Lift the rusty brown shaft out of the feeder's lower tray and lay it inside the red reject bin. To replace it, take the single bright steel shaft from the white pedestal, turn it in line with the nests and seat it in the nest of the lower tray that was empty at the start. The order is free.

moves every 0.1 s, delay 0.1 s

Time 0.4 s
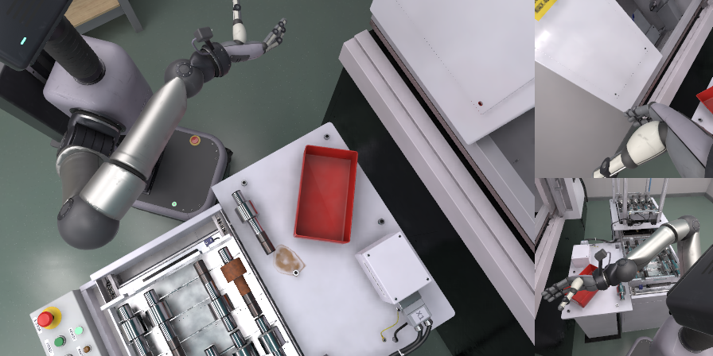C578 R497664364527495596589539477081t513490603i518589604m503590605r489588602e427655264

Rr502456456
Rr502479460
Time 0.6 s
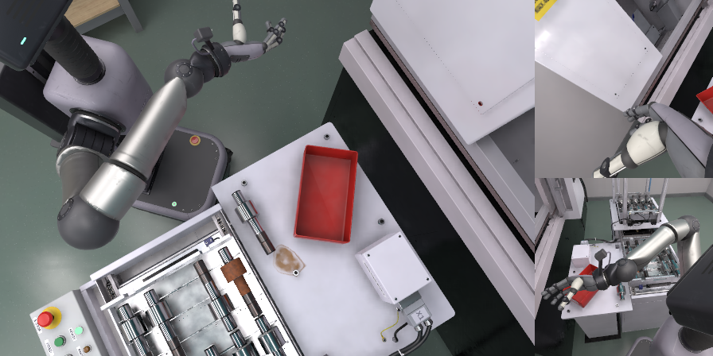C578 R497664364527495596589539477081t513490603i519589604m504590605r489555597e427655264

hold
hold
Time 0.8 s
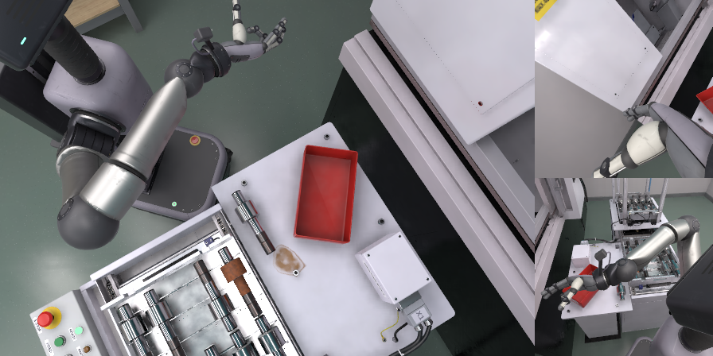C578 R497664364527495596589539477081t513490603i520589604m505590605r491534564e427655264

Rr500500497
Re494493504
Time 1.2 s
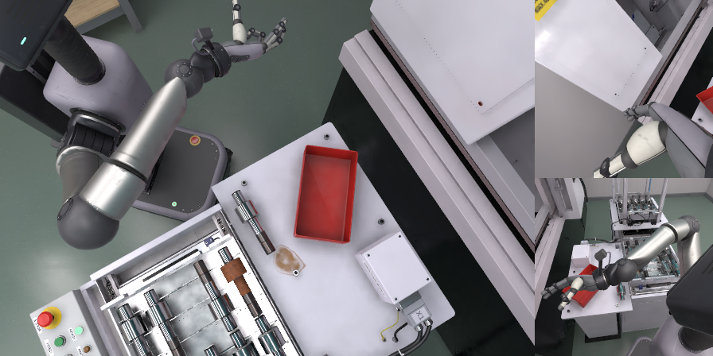C578 R497664364527495596589539477081t513489603i520589604m505590605r491534556e426655265

Re476475519
Re478478519
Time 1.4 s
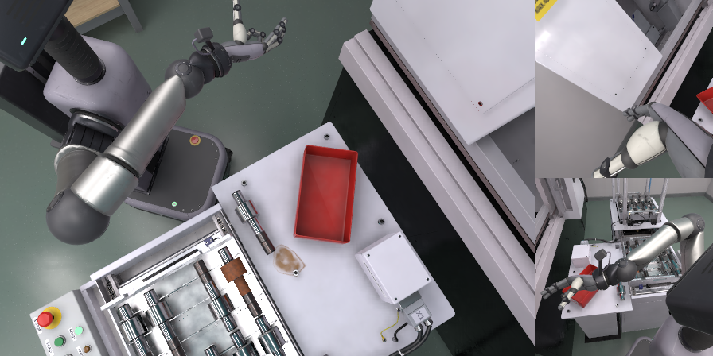C578 R497664364527495596589539477081t513489603i520589604m505590605r491534556e423651267

Re480481519
Re483484517
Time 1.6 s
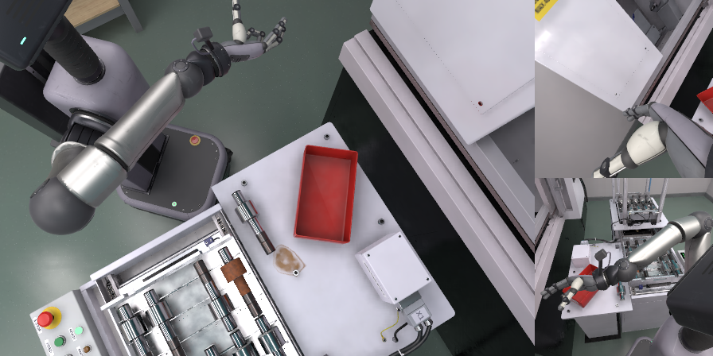C578 R497664365527495596589539477081t513489603i520589604m505590605r491534556e419647271

Re485487516
Re487488515
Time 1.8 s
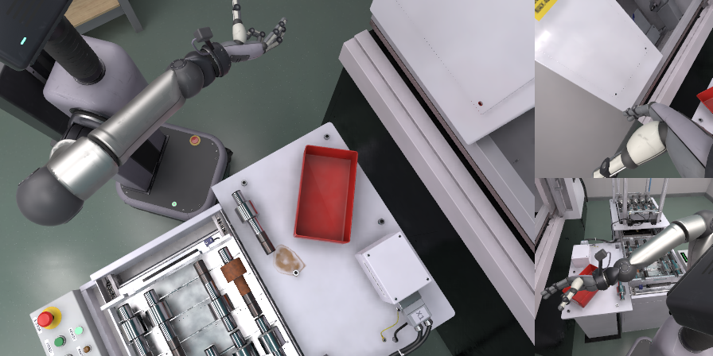C578 R497664364527495596589539477081t513489603i520589604m505590605r491534556e416644274

Re488490514
Re489491514
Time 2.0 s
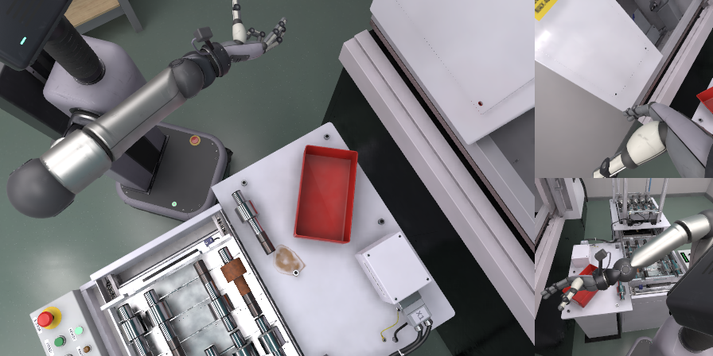C578 R497664364527495596589539477081t513489603i520589604m505590605r491534556e414642276

Rt500502501i500496501m500498500e490492513
R501502495498500499500t500511501i500487501m500489500
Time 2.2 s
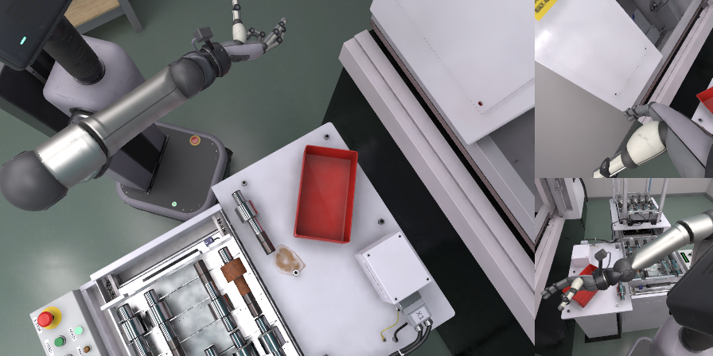C578 R497664365527495596589539477081t513489603i520589604m505590605r491534556e412640279

R502506487494499498500t500511501i500486501m500488500
R503512475490497497500t500514500i500488500m500488500
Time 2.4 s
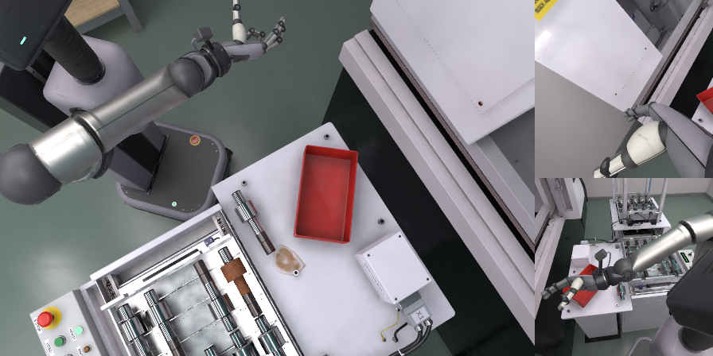C578 R497664364527496596589538477080t513493604i520584605m505586605r491534556e410639281

R504517464486496496500t500507500i500501500m500496500
R505521456483495495500t500514500i500494500m500493499r500500499
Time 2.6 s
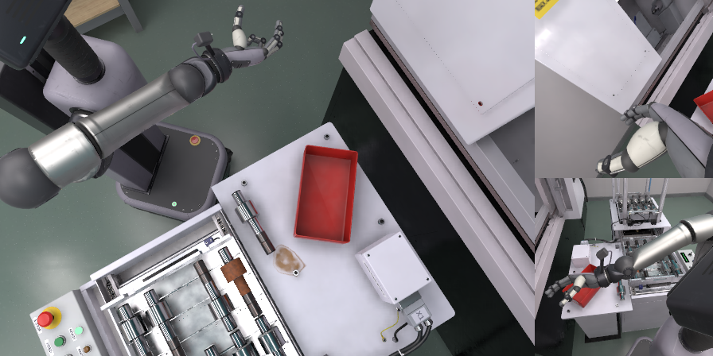C578 R497666361526500597590536476063t513501605i520575606m505578605r491534556e410640278

R505524451480495494500t500504500i500497500m500495500r501500500
R505525449479494493500i500497500m500495500
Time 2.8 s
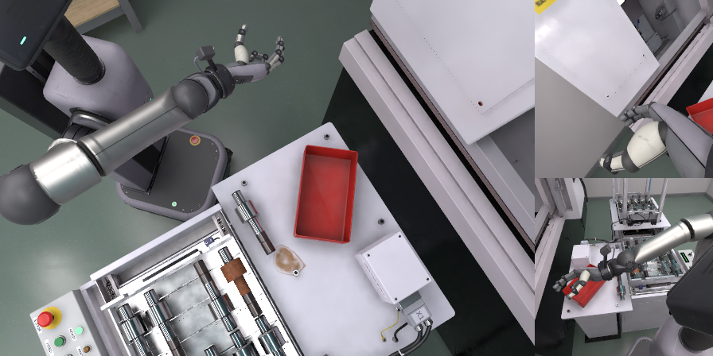C578 R498670353523509597592531475056t513506605i520575606m505575605r491534555e409643272

R504526449478494493500i500499500
R504525449478494493500e491528468
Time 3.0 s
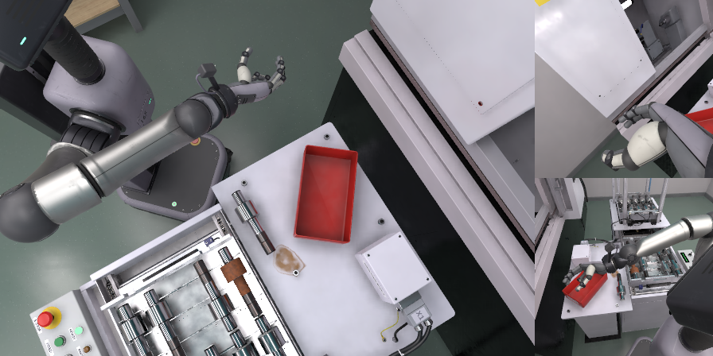C578 R498675344520520596594524475049t513509604i520571606m505572605r492534555e408647266

R503525449478495493500r499500500e490528470
R502525449479495493500e490529472
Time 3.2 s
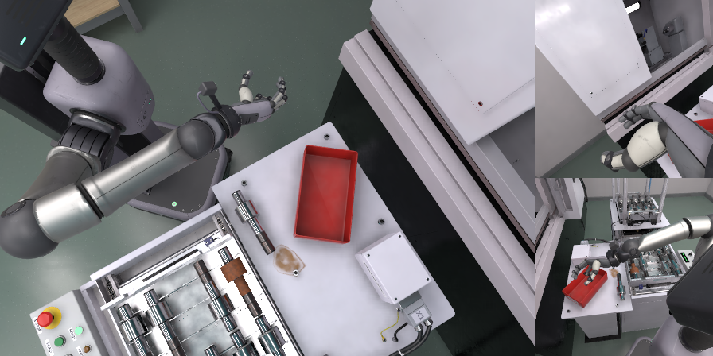C578 R499680335518532593596517476050t513508604i520571606m505571605r492534556e406652260

R501525450479495493500
R500526450478494494500
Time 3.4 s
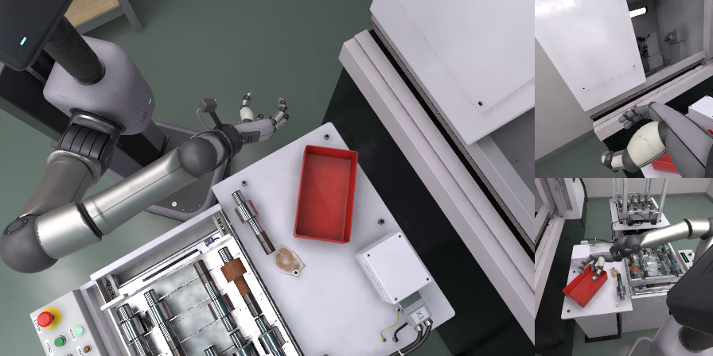C578 R499684325517543589597510477050t513508604i520571606m505571605r492534556e404657255

R500526451478494494500e490532479
R499526451478494493500e490537478
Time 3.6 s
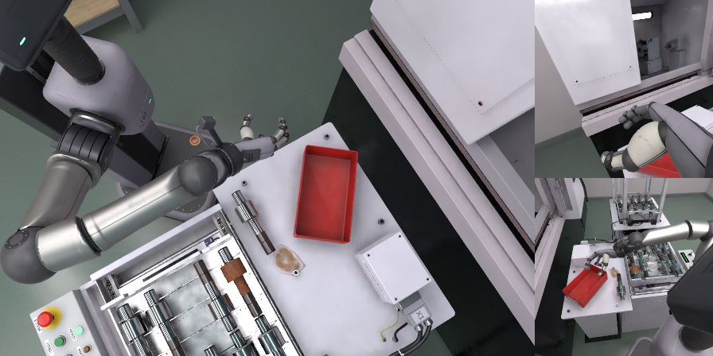C578 R499689316516553583598503479050t513508604i520571606m505571605r491534555e402662251

R498526450479494493500e489537480
R496526449479495493500e486533484
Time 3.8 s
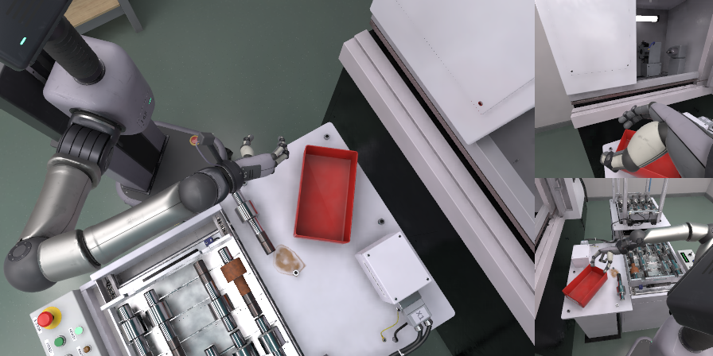C578 R498694307515563576599497483050t513508604i520571606m505571605r491534555e400668247

R495527448479495494500e485532487
R493528448480495494500
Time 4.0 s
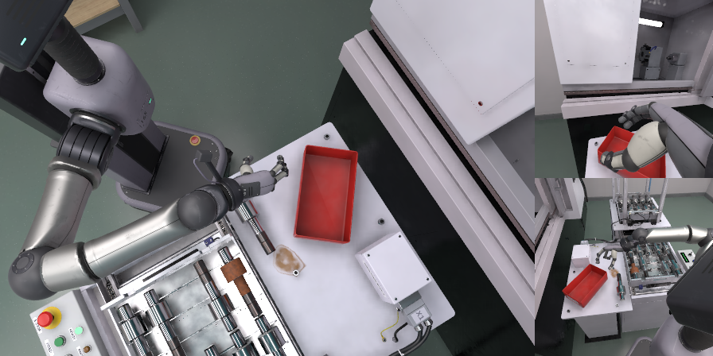C578 R498699297515572568599491487050t513508604i520571606m505571605r491534555e398674244

R492529446480495494500
R489529446480495494500
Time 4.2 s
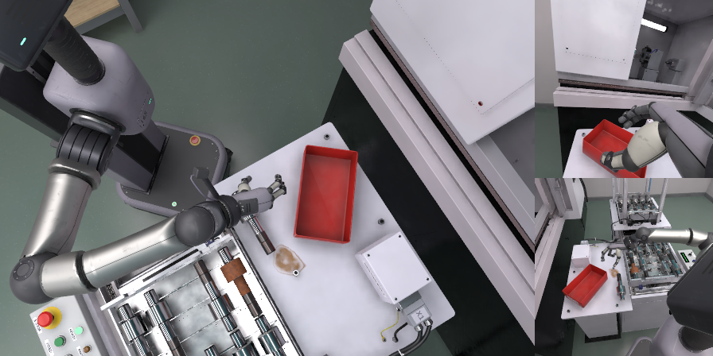C578 R496704288516579559599486492050t513508604i520571606m505571605r491534555e395680242

R487530446480495494500
R484530447481495494500
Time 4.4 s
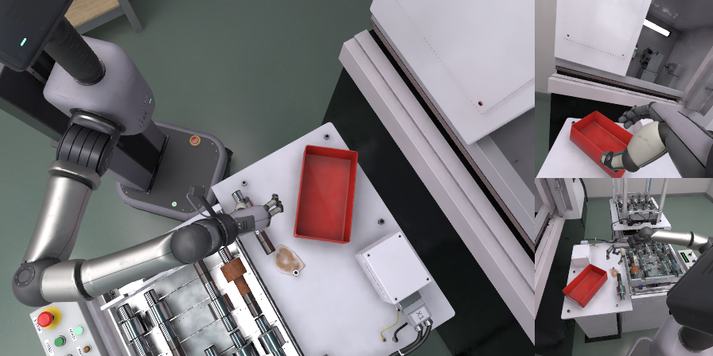C578 R494710278518585550598482497050t513508604i520571606m505571605r491534555e392687240

R482530448481495494500e482556499
R480530449481495495500e481550503
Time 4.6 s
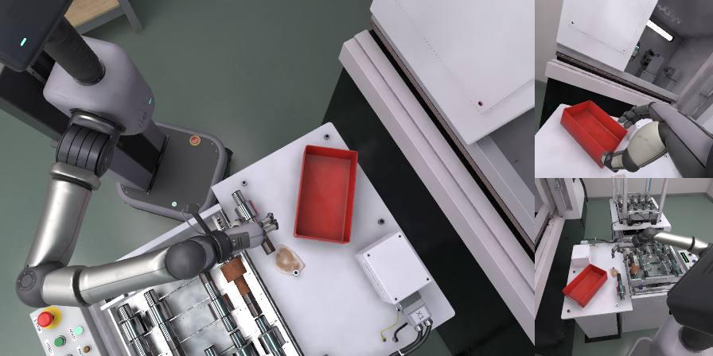C578 R491715268519590540598478502050t513508604i520571606m505571605r491534555e388696239

R478530448481495495500e478542507
R477530449481495495500e478535509
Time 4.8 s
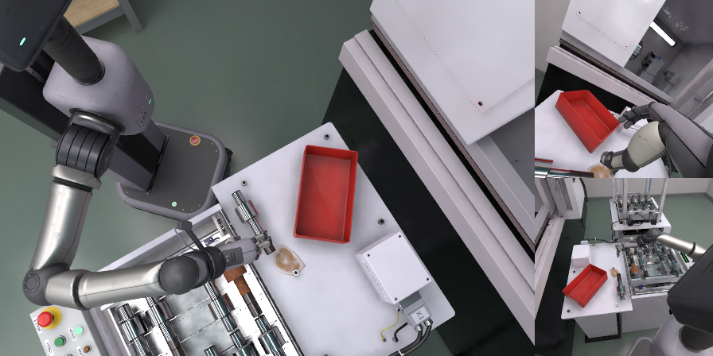C578 R488721258522593530597475508050t513508604i520571606m505571605r491534555e385706240

R478529451480495494500
R482529459479495494500
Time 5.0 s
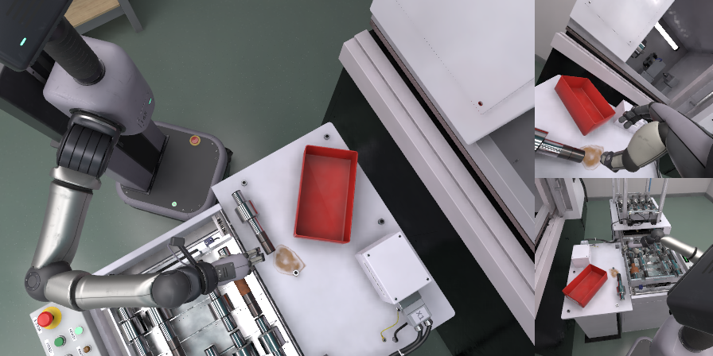C578 R484726249524595520595473514050t513508604i520571606m505571605r491534555e381713241

R486528467479495494500
R491533474482495494500
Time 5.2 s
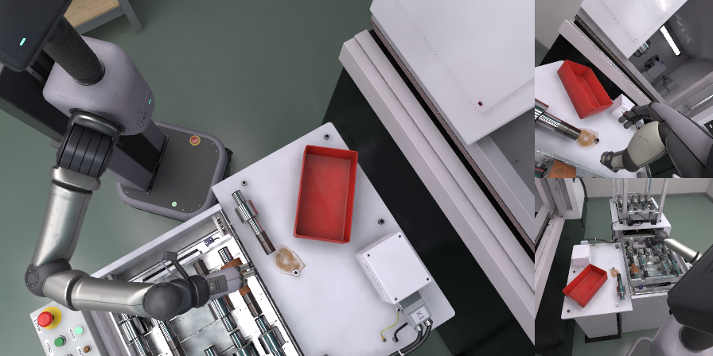C578 R480731240527596509594472520050t513508604i520571606m505571605r491534555e378718243

R494539478485496495500
R498546484487497496500
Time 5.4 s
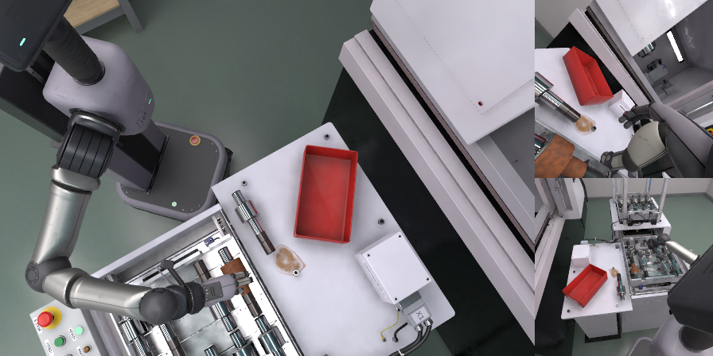C578 R478737235530595499592471526050t513508604i520571606m505571605r491534555e376722245

R501549490487497496500e493515508
R503543497488497497500e495513507
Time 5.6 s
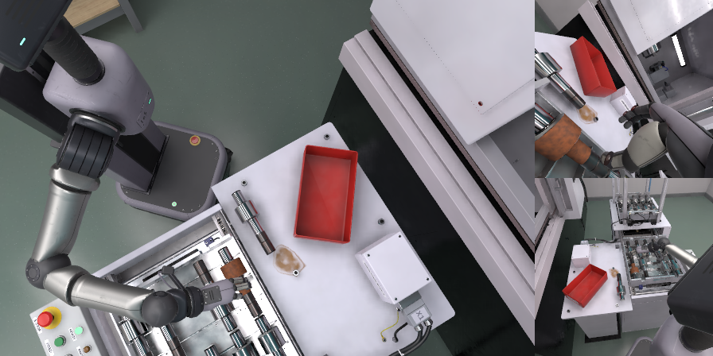C578 R478745231533594492591471530050t513508604i520571606m505571605r491534555e374725247

R504533501490497497500e498510505
R504520503e499505503
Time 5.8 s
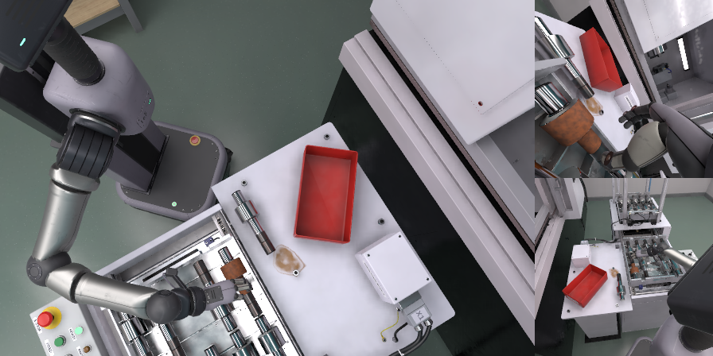C578 R478753230535593486590472534050t513508604i520571606m505571605r491534555e373727248

R503511503497499499500e500502501
hold
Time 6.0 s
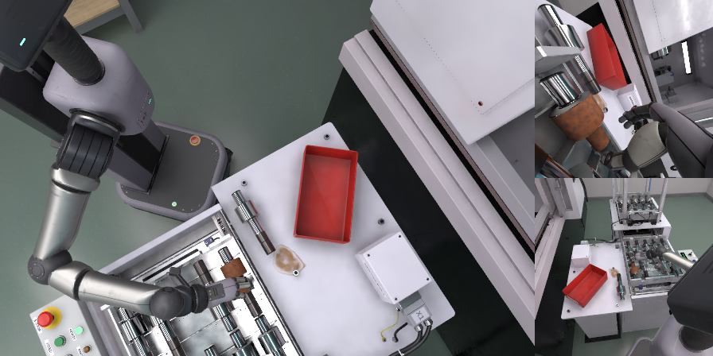C578 R479757230536591482589472537050t513508604i520571606m505571605r491534555e373728249

hold
hold
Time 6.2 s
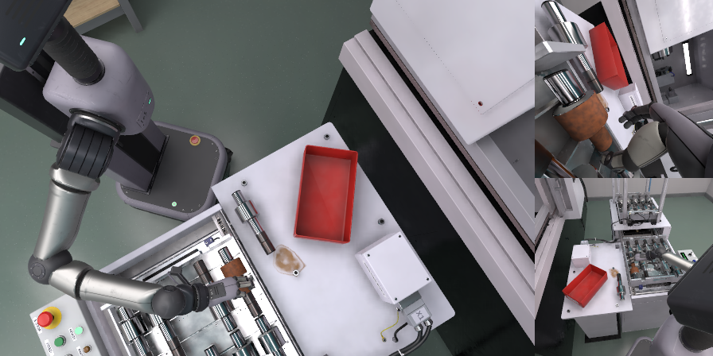C578 R479759230537591481588472538050t513508604i520571606m505571605r491534555e373728249

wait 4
R500499502
hold
hold
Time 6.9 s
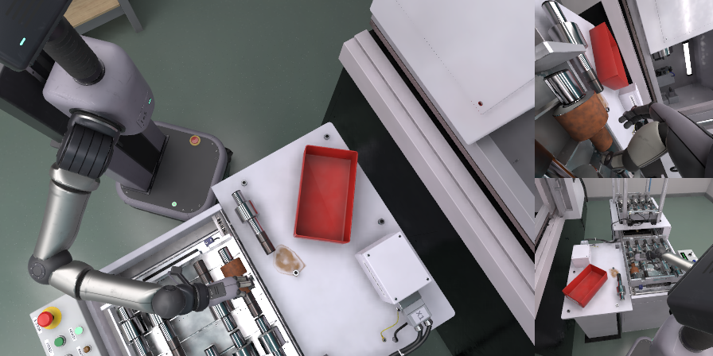C578 R479759231537591481588472538050t513508604i520571606m505571605r491534555e373728249

hold
R502509502500501500500t500503500i500499500m500498500
R504518503t500505500i500496500m500495500
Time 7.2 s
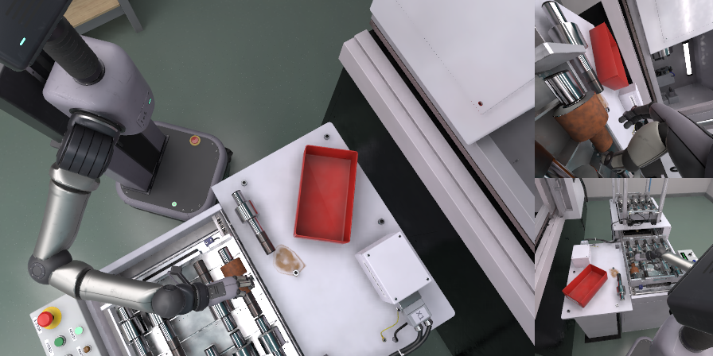C578 R479759231537591481588472538050t513508604i520571606m505571605r491534555e373728249

R505525504t500505500
R505525504t500505500i500496500m500495500e504504500
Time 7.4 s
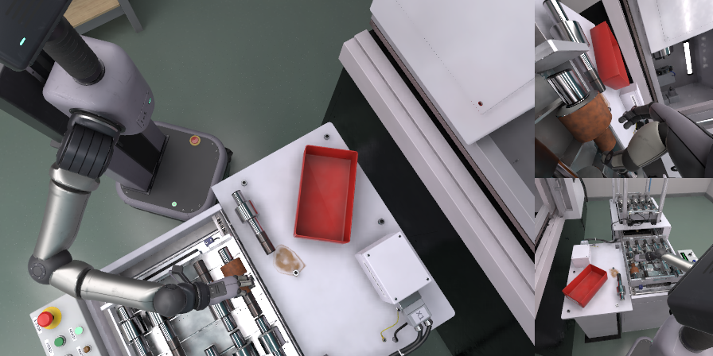C578 R479761231536591481589472537046t513510604i520569606m505569605r491534555e373728249

R505523504t500504500i500495500m500495500e504505500
R504519503t500504500i500495500m500495500e504504500
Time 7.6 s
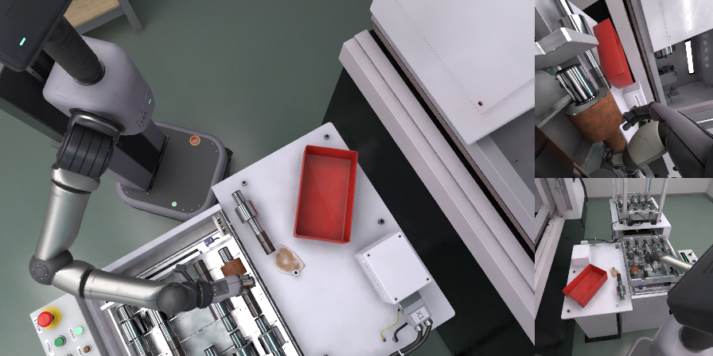C578 R480766232536591481589472537041t513513604i520567606m505566605r491534555e373729249

R503513502t500504500i500494500m500495500e503503500
Rt500504500i500494500m500495500
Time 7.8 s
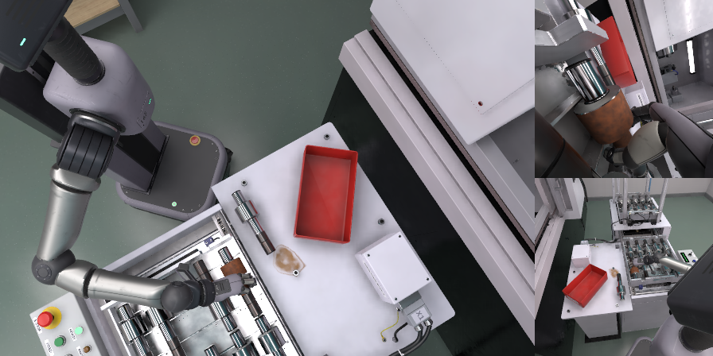C578 R481770232536591481589472537035t513515604i520564606m505562605r491534555e374730249

Rt500504500i500494500m500495500
Rt499504500i500494500m500495500
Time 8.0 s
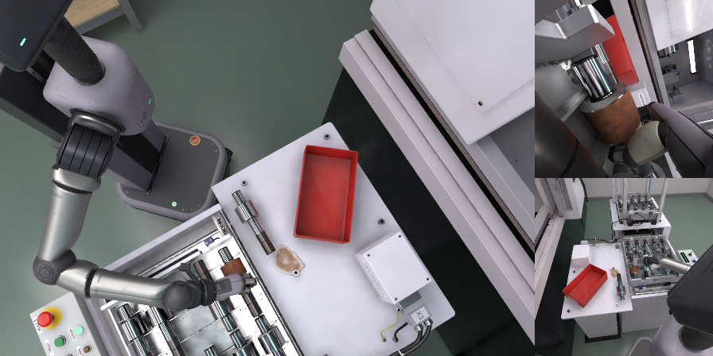C578 R482771232536591481589472537030t513518604i520560606m505560605r491534555e375730249

Rt499504500i500493500m500495500
Rt500504500i500493500m500495500
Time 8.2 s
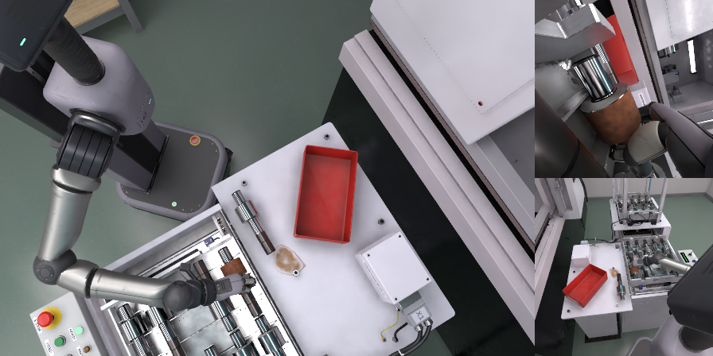C578 R482771232536591481589472537024t513520604i520557606m505557605r491534555e375730249

Rt500505500i500493500m500495500
Rt500505500i500493500m500500499
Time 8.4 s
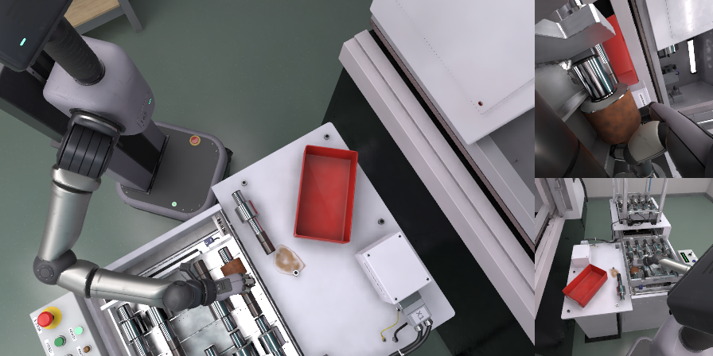C578 R482771232536591481589472537019t512522605i520552606m505554606r491534555e375730249

R500499501t500505500i500498499m500501499
Rt500505500
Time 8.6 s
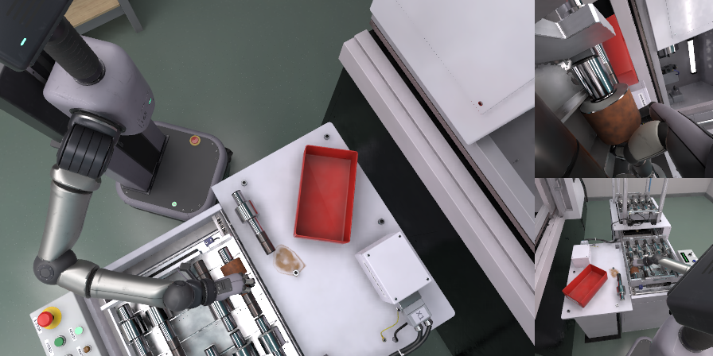C578 R482771232536591481589472537014t513525605i520550607m505553606r491534555e375730249

Rt501514495i498489496m500492497r500500499
Rt503526488i497483494m499484494r500500497
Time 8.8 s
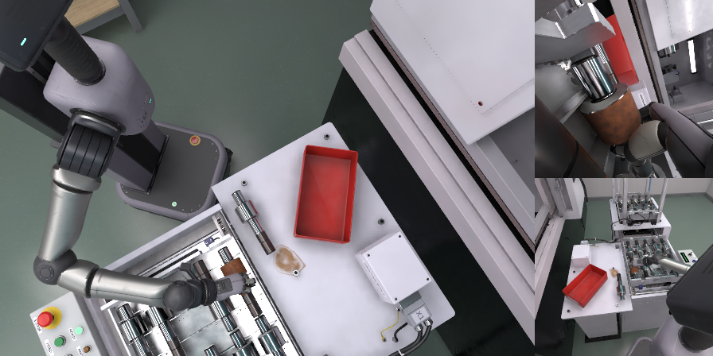C578 R482771232536591481589472537014t513526605i520550606m505554605r491534555e375730249

Rt505535480i495477490m499479490
hold
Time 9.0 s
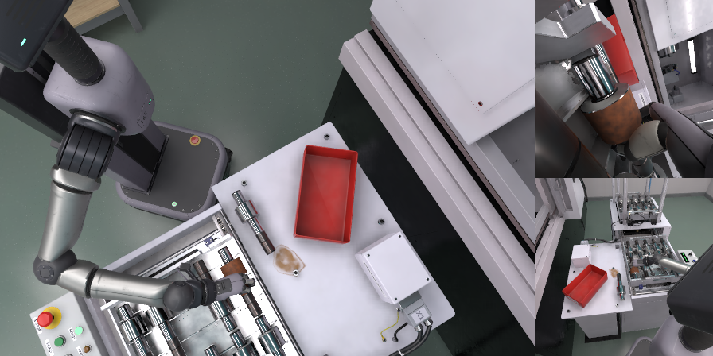C578 R482772232536591481589472537007t513530603i520548605m505551604r491534554e375730249

Rt504531482m500485491r500500498
Rm500486492r500500498
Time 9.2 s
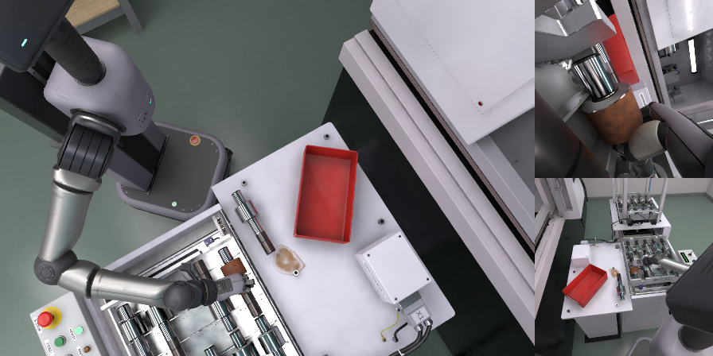C578 R482772232536591481589473537003t513531603i521546605m504548604r491534552e375730249

Ri495481491r500501498
R499495501
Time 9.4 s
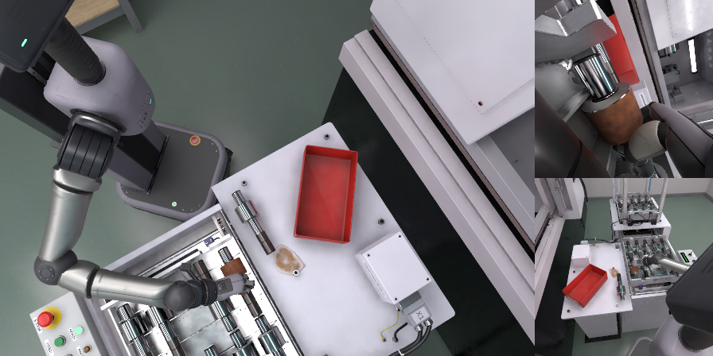C578 R482772232536591481589473537004t512530603i521545605m502548604r491535551e375730249

R499487501m503486491r500501498
R499476500
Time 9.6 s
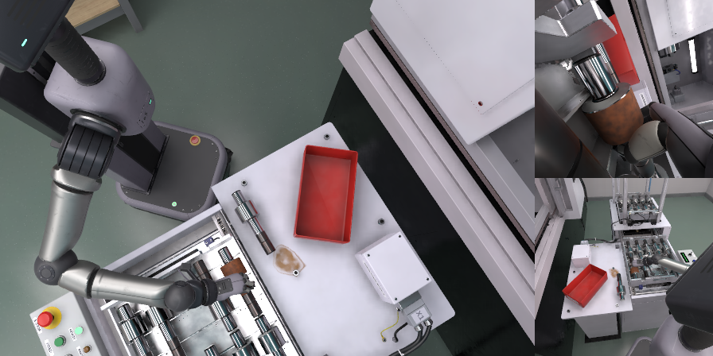C578 R482772232536592482589473537004t512530602i520545605m501548604r491536550e375730249

R500461501e498492498
R502448502m499490494r500500499e500489496
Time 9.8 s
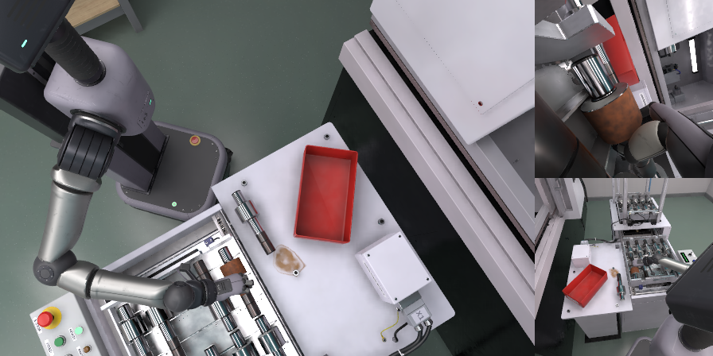C578 R481771232535592482589473537003t512530602i520546605m505546603r491537549e374729248

R506441508t505533482m498489493r500499499e504486493
R510437515e510480489
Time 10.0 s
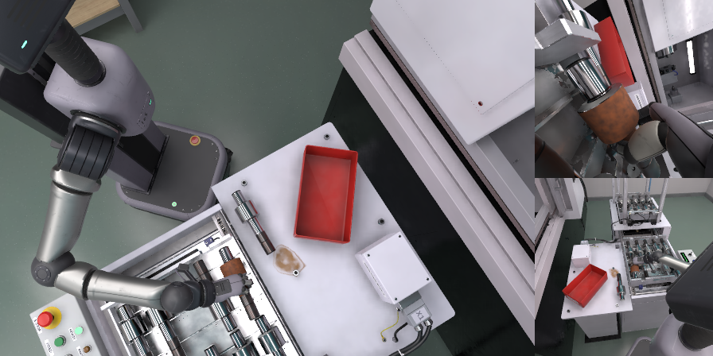C578 R482764232536591480589472537004t513529603i520546605m506545603r491537548e374728248

R521447525501503501500
R532460534501505502500e529444478
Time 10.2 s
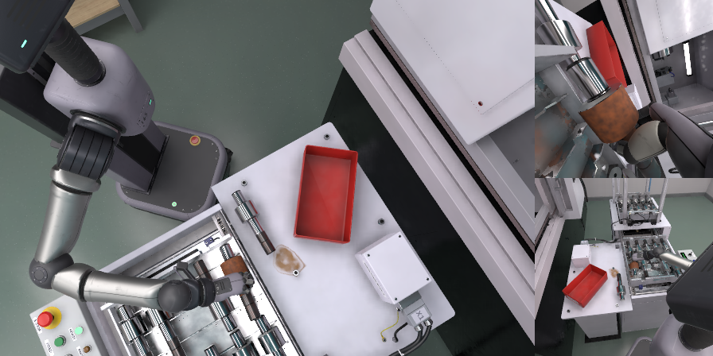C578 R483755233537591480589472537004t513529603i520546605m506545603r491537547e375725247

R541478542502506503500e543423478
R545488547502506503500
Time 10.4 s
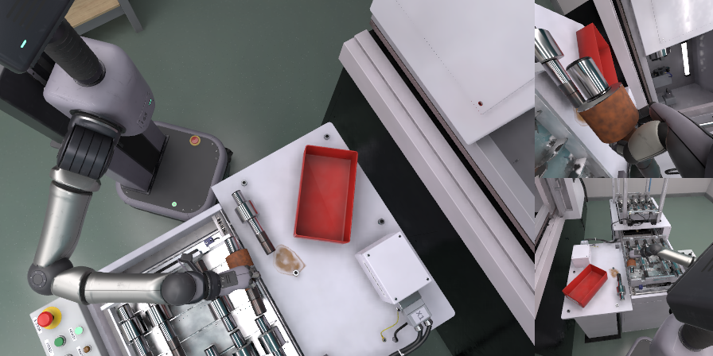C578 R489747238536591479590473535004t513529603i520546605m507544603r491537547e379717243

R546492549502506502500
R546494550502505501500
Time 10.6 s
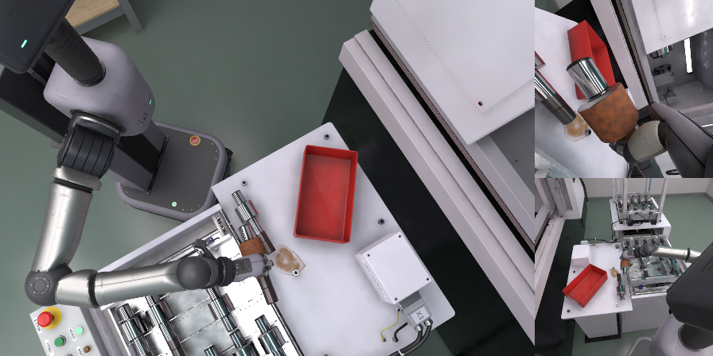C578 R497746245533592478592475531004t514528603i520546605m507544603r491537547e388702239

R547494551503505501500
R547494551503505501500
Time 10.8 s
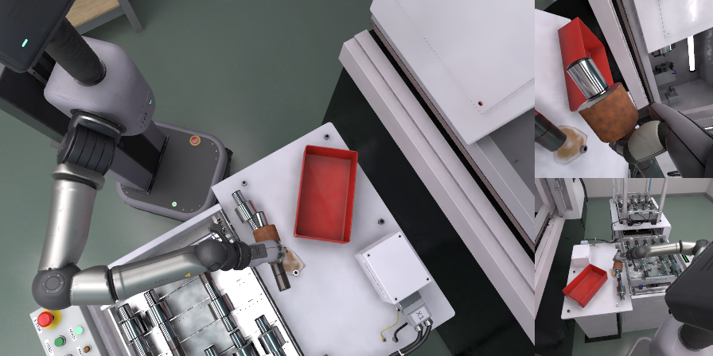C578 R505746253531592477593476528004t514528603i519546605m507544603r491537547e400690239

R547493550503506501500
R547492550502506501500
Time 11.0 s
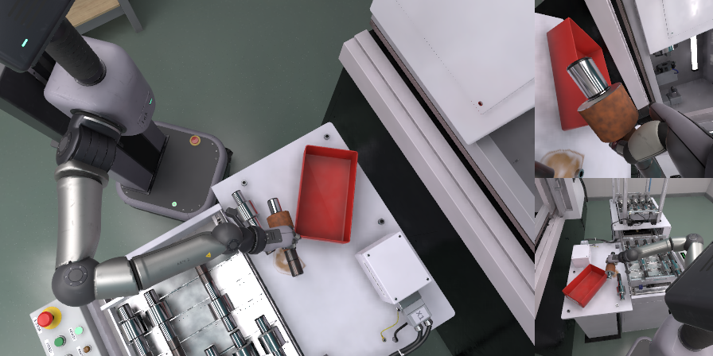C578 R514747261530593477594476526004t514528603i519546605m507544603r491537547e413685242

R547491549502506501500
R546492548502506501500
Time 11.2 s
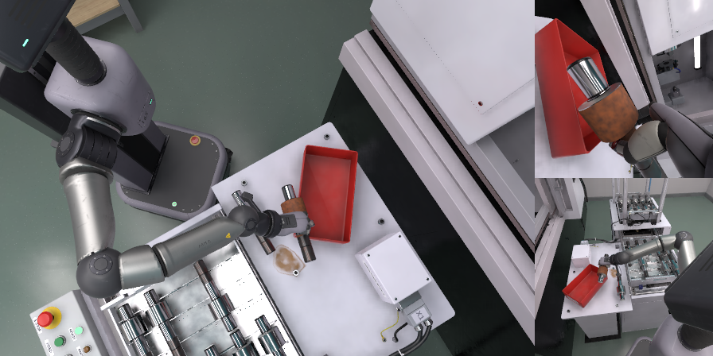C578 R522747270528593477595477522004t514528603i519546605m507544603r491537547e424682246

R542496543502505501500
R536502537502505501500
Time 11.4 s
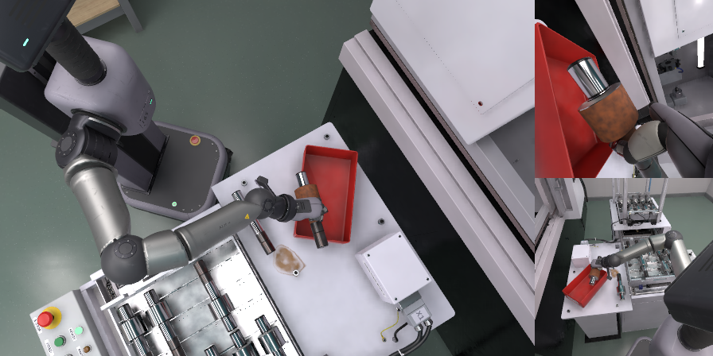C578 R531747278526593476596478519004t514528603i519546605m507544603r491537547e435681252

R525507524
R514508513
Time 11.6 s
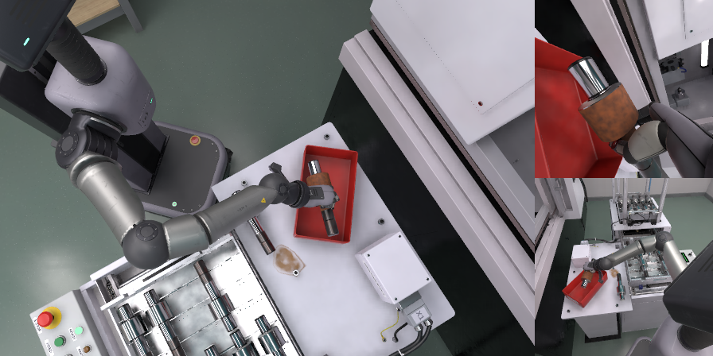C578 R538749285525594476596479517004t514528603i519546605m507544603r491537547e444681258

R505504503
hold
